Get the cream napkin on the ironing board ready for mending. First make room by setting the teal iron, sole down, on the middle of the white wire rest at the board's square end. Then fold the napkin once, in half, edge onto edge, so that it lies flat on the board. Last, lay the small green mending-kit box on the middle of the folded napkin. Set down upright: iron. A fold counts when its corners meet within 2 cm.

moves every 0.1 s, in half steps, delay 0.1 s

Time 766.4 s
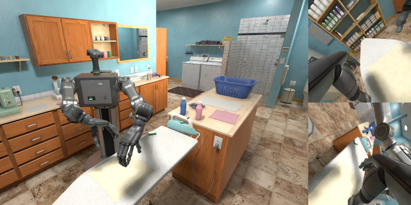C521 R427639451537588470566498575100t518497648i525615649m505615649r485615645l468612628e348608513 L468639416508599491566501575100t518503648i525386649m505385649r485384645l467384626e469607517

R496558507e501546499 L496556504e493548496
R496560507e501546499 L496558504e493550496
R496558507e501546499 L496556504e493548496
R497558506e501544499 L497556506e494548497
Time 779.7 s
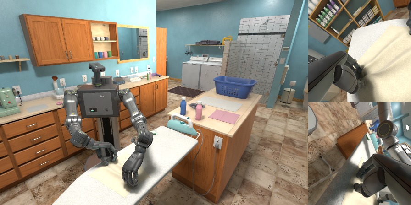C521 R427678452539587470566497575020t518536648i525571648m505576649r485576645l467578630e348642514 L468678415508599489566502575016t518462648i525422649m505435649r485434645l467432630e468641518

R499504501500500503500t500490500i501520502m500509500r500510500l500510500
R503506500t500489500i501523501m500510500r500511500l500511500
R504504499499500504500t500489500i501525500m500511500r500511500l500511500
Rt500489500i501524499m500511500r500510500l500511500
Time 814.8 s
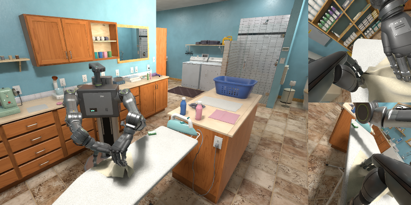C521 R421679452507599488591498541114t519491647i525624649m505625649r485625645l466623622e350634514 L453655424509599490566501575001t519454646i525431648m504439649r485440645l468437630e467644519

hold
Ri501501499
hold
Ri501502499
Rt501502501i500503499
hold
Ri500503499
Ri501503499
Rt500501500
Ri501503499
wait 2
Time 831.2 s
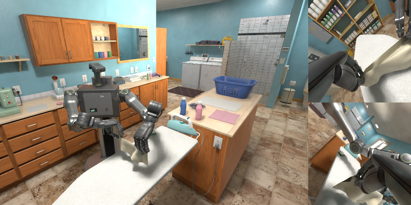C521 R440645475547588498574462555000t519547647i525566649m504563651r485560645l467560630e351643516 L482644438509599492566500575000t520453647i525432648m505438650r485440645l468437630e488637528

hold
L499498501
hold
hold
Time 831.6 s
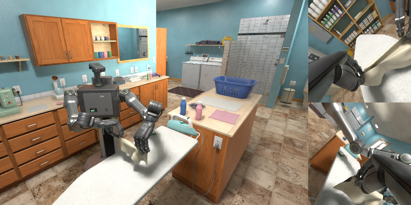C521 R440645475547588498574462555000t519547647i525566649m504563651r485560645l467560630e351644516 L482644438509599493566500575000t520453647i525432648m504438650r485441645l468438630e488637528

hold
hold
hold
hold
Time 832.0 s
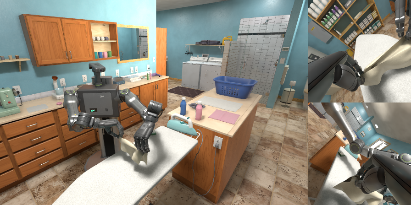C521 R440645475547588498574462555000t519547647i525566649m504563651r485560645l467560630e351644516 L482644438509599493566500575000t520453647i525432648m504438650r485441645l468438630e488637528

hold
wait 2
R491502497499498501500 L494502497
R489506492499496501500 L489506492
R480512480496494504500 L477516483
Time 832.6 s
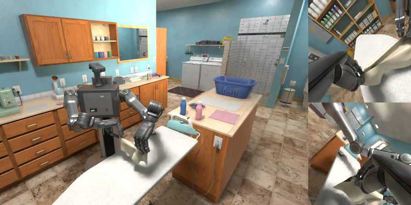C521 R440646474547588499574462556000t519547647i525566649m504563651r485559645l467560630e351643516 L482645438509599492566500575000t520453647i525432648m504438650r485441645l468438630e488637527

R473520471494490506500 L466524475i499506499
R464528459492488509500 L454532467
R458536454490488510500r500499500 L451538461t499493498i499503499m501506497
R457540452489490509500 L447544457t498496499i500502499m501505498r500501500l500501500
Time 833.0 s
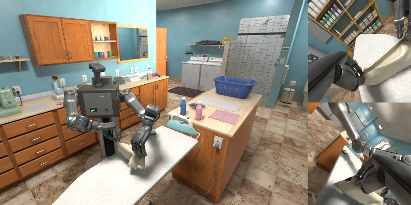C521 R436649469544590499572466561000t519547647i525566649m504562650r485558644l467560630e350638514 L477649434509599493566500575000t520453647i525432649m504439650r485441645l468438630e484639526

R454544452487492507500 L450548457
R454550455486496506500 L449552455
R453554457486500506500 L451554455t498495498
R453554460485502507500 L453554457t499493498i500504499
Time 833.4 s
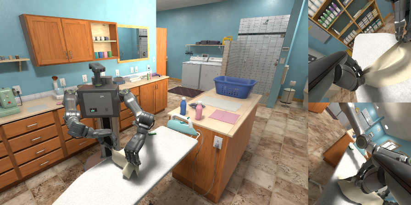C521 R429657460541591494570473566000t519547647i525566649m504562650r485558645l467560630e348628512 L469657426509599493566499576000t520454647i525432649m505440650r485441645l468439630e476640522

R454552464483502506500t500509497i500495498m501494497 L454552455t499491497m500505497
R457548467483502506500t500511497m501493497 L457546458t499490496i500505498m500506497
R457544469483502506500t500509497m501494497 L458544459t499488496i500506498
R459540468483502506500t499505499i500497500m501495498 L460540464497500500500t499487496i499507498m501507497
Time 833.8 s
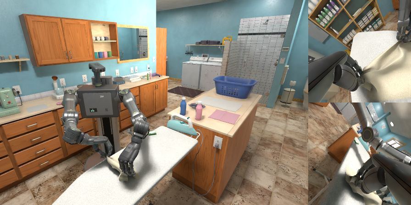C521 R423666452538592486572481567000t519547647i525567649m504562650r485558645l467560630e346630511 L462666418509599493566499575000t520454647i525432648m504440650r485442645l468439630e468640518

R460536472483502506500i499497499 L463534467496500501500
R463532475483502509500 L466530469492500503500
R469528478483500509500t499506498i500496499m500495498 L470526473490500504500t499486495i500507497m501508496r500501500l500501500
R473522482485500510500i500496499 L474524478489500506500
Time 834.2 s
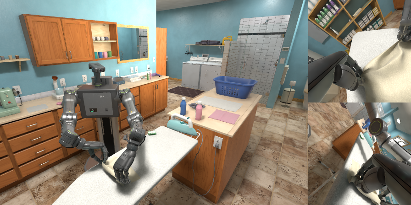C521 R417673446534591477573490568000t519546648i525567649m505562651r485558645l467560630e343632510 L457672411508599491566502575000t520453647i524432649m505439650r485442645l468439630e462636515

R479518488487500510500 L479520485489500509500
R482514493492500509500 L484514490490500507500t499491497i500505499m500507497
R486510497494500506500 L487508496t498495499i500503500m500506498
R492502503496500504500 L492502500496500504500
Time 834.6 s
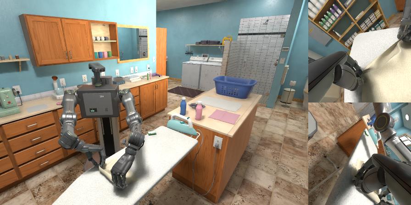C521 R414676442529591471573498569000t519545648i525566649m505561651r485558645l467560630e343632510 L454676408504599486566508575000t520453647i525432649m504439651r485442645l468440630e460638515

Li500503499m501506497
Lt499493498i500504499
R493500510
hold
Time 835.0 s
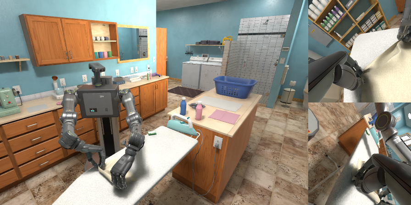C521 R414676441528591470573500569000t519545648i525566649m505561651r485558645l467560630e343630510 L453676407502599485565510575000t520454648i525433649m505440651r485442645l468440630e460638515

hold
hold
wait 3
R494496511 L497498509
L499498510
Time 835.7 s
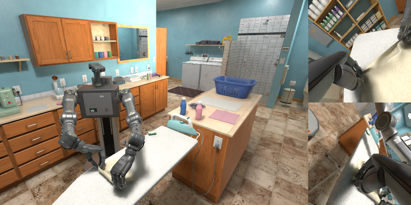C521 R413677441528591470573500568000t519545648i525566649m505561651r485558645l467560630e343631510 L453676407502599485565510575000t520454648i525433649m505440651r485442645l468440630e460638515

hold
hold
hold
hold
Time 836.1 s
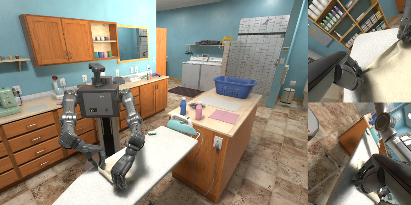C521 R413676442528591470573500568000t519545648i525566649m505561651r485558645l467560630e343633510 L453676407502599484565510575000t520454648i525433649m505440651r485442645l468440630e461639515

Rt499503499i500500499m500500498r500504500l500504500 Lt498497498i500501499m500500498r499496501l499496501
Rt499495500i500507500m500510499r500512501l499513501 Lt498506500i500494500m500490499r499488501l499491501
Rt499488500i500512500m500513499r500517501l499516500 Lt498512500i500490500m500484499r500483501l499481501
Rt499487500m500511499r500511499l500516500 Lt498513501i500490500m500488499r501488499l500486500
Rm500509500r500508499l501509499 Lm500490500r501492499l501493499
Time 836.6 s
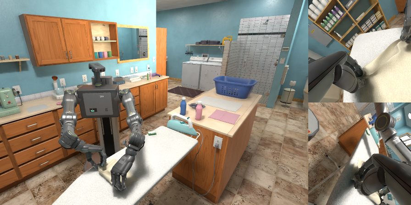C521 R413677442528591470573500568017t518538648i525575649m504572649r485572645l466574631e343633510 L453677407502599485565510575017t518462648i525425649m505428649r485429646l467426631e461639515

Rt500497500r500506500l501505499 Lm500495500r500494499l500495499
Lt500501500l500496499
Rr500503500
hold
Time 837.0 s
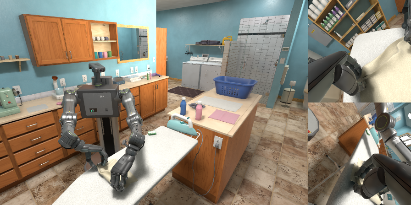C521 R413677442528591470573500568028t518533648i525578649m504578649r485579645l467581630e343633510 L453677407502599485565510575028t518467648i525422649m505421649r485421644l467419630e461639515

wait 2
R493496507 L494494506
R492492506 L492490503
R487484502 L489482500
R484476499 L487476496
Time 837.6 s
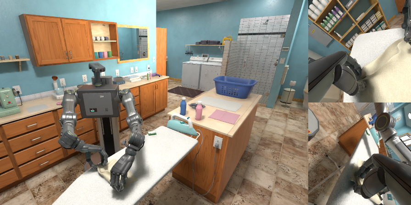C521 R413676442528591470573500568028t518533648i525578649m504578649r485579645l467581630e343632510 L453676407502599485565510575028t518467648i525422649m505421649r485421644l467419630e460639515

R482464499 L483464495
R480454500 L482454499
R480444509 L480444506
R482440516 L483440514
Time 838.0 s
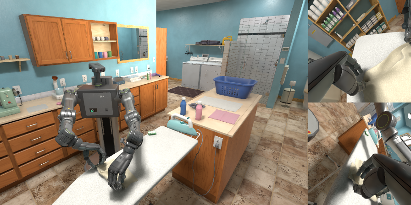C521 R411671440528591470573500569028t518533648i525578649m504578649r485579645l467581630e343625509 L451671405502599485565510575028t518467648i525422649m505421649r485421644l467419630e458633514

R483440526 L486440523
R486444531 L489442528
R489454531 L492450528
R492464526 L493462524
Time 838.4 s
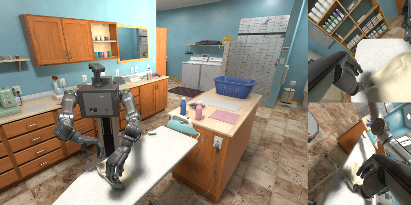C521 R409661442528591470573500568028t518533648i525578649m504578649r485579645l467581630e339630508 L449661408503599484565510575028t518467648i525422649m505421649r485421644l467418630e459634514

R495478517 L495476517
R496488510
L497494506
hold
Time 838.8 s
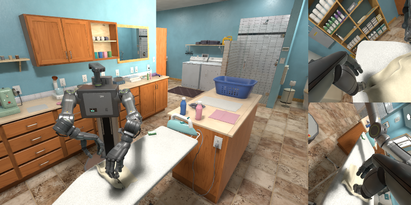C521 R408658445528591470573500568028t518533648i525578649m504578649r485579645l467581630e338633508 L448658410502599484565510575028t518467648i525422649m505421649r485421644l467418630e461635515

hold
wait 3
R497498503
R499498501 L497496503
hold
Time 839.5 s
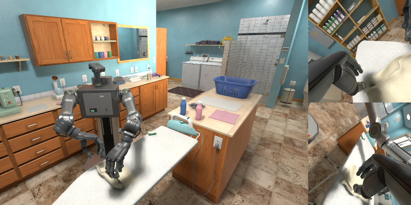C521 R408658444528591470573500568028t518533648i525578649m504578649r485579645l467581630e338632508 L448658410502599485565510575028t518467648i525422649m505421649r485421644l467418630e460635515

hold
hold
R492496503501504501500 L497500506500498500500t500501500i500499500m500499500r500499500l500499500
R484496499503510503500 L497504506501494499500t500505500i500495500m500496500r500495500l500495500
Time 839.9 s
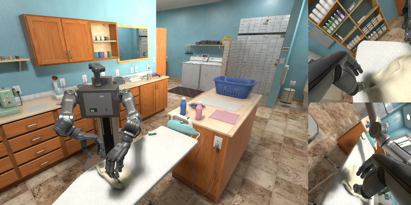C521 R409658444528591470573500568028t518533648i525578649m504578649r485579645l467581630e339632508 L448658410502599485565510575028t518467648i525422649m505421649r485421644l467418630e460634514

R472494495506518503500 L500510508503488500500m500496500
R460492492509526506500 L500516508506484500500i500497500
R449490489513534507500 L503522511508478500500
R443488487514540508500 L503526511508474500500
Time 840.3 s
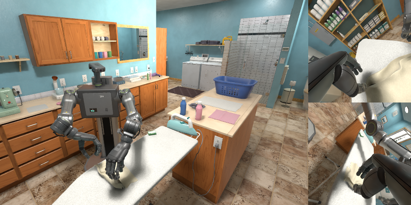C521 R404657443523593471580500560028t518533648i525578649m504578649r485579645l467581630e337634508 L449660411503599487560509579037t517472648i525417649m505417649r485416644l467414630e460637515

R439490485514544508500 L503528511508474500500
R436490485514546508500 L504528510507476501500
R436488485514546505500 L503530508507482501500
R438490487514546505500 L501528507506486500500
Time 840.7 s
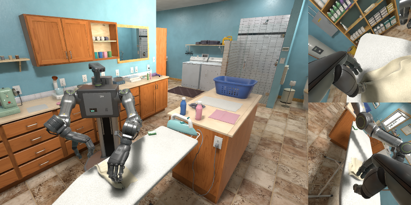C521 R393656439510596475593500536028t518533648i525578649m504578649r485579645l467581630e330638506 L450665412504600493547504588037t517472648i525417649m505417649r485416644l467414630e460643516

R439488488513546504500 L499528507
R439490491513548504500 L497526506
R441490492514548503500 L499526504
R441490492513548501500 L497522503
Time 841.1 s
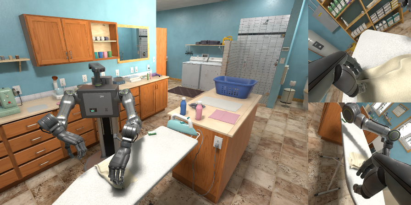C521 R384655437503598480599500513028t518533648i525578649m504578649r485579645l467581630e325641505 L450670413504600495544503590037t517472648i525417649m505417649r485416644l467414630e460646516

R442490494514548500500 L497520503
R442490494511548500500 L497520503
R443488495511548497500 L499518504
R443490495511546497500 L499516504
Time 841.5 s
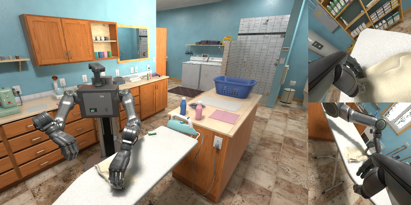C521 R375653436498599488599500485028t518533648i525578649m504578649r485579645l467581630e320645505 L450674412504600495544503590037t517472648i525417649m505417649r485416644l467414630e460648517

R450492496510542496500 L499514504
R455492498508538497500 L497512503
R466494500506530497500 L497508503
R476494502504520499500 L499506504
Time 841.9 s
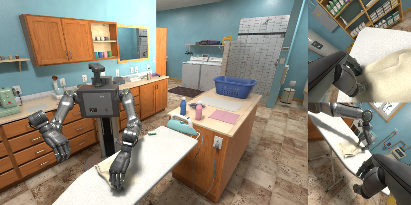C521 R367652435498600494593500462028t518533648i525578649m504578649r485579645l467581630e314648505 L450677413505600495544503590037t517472648i525417649m505417649r485416644l467414630e460650517

L499502504
hold
R496498501500502500500
hold
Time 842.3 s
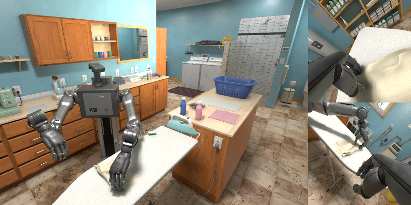C521 R365652435498600496590500456028t518533648i525578649m504578649r485579645l467581630e312649505 L450677413504600494544503590037t517472648i525417649m505417649r485416644l467414630e460650518

hold
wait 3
R500498500
hold
hold
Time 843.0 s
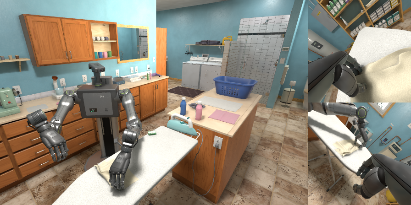C521 R364652435498600496590500456028t518533648i525578649m504578649r485579645l467581630e312649505 L450677413504600494544503590037t517472648i525417649m505417649r485416644l467414630e460650518

hold
R499498504
Li500500501
hold
L499500504
L499502504
L499504504
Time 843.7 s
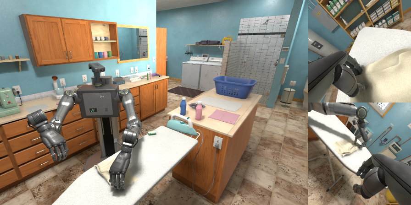C521 R365652435498600495590500456028t518533648i525578649m504578649r485579645l467581630e312649505 L450677413504600494544503590037t517472648i525417650m505417649r485416644l467414630e460651518

L499506501i500500499
hold
L499506501i500499499
L499506504i500499500
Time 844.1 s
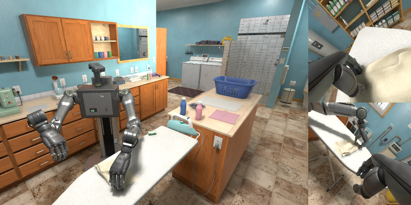C521 R365652435498600495590500456028t518533648i525578649m504578649r485579645l467581630e312649505 L450678412504600494544503590037t518472648i525417649m505417649r485416644l467414630e460651518

L499508504
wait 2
Lt501500500
hold
L499508501503498500500
Lm500499500
hold
